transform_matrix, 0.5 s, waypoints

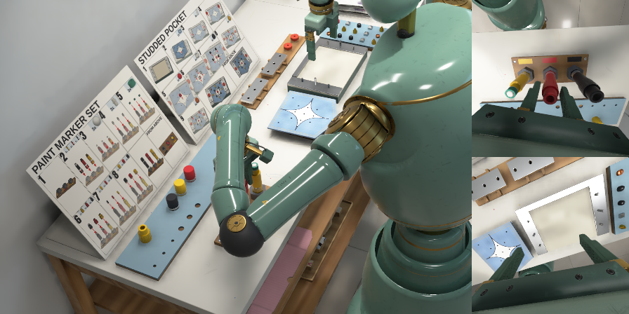R 466 -242 143, 0 0 -100, 0 -100 0, 110. L 365 312 118, -1 0 -100, 13 99 0, 39. Base. Camera -441 1212 1379, 48 -54 -69, -81 -58 -11
right matrix: 1.000 0.001 0.000 0.466 0.001 -1.000 -0.003 -0.242 0.000 0.003 -1.000 0.143; gripper: 0.110
left matrix: -0.991 0.132 -0.005 0.365 0.132 0.991 -0.002 0.312 0.005 -0.003 -1.000 0.118; gripper: 0.039
base: 0.000 0.000 0.000

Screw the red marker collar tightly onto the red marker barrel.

left matrix: -0.651 -0.759 -0.003 0.365 -0.759 0.651 -0.006 0.312 0.006 -0.002 -1.000 0.118
